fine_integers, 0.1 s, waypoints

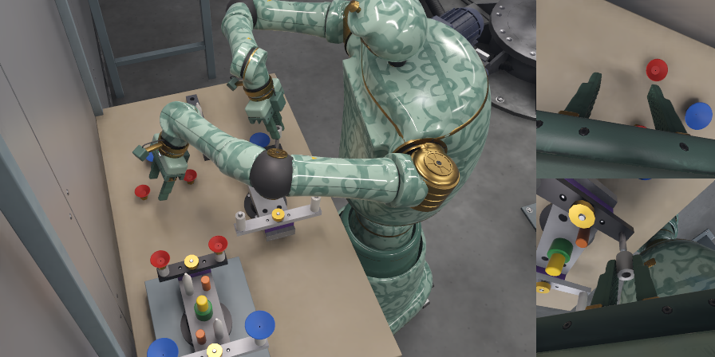R 321 -59 159, -29 17 -94, -52 -86 0, 19. L 622 20 104, 37 11 -92, 27 -96 -1, 60. Base. Camera 503 857 1223, -10 -59 -80, -99 16 1
32074,-5873,15924,-28975,8048,5079,1938,62230,1979,10383,-29926,-4076,-6030,5996,0,0,0

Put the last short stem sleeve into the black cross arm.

32103,-5885,15917,-29003,8073,5049,0,65713,-1099,7970,-30069,-2132,-7500,5996,30,-8,1
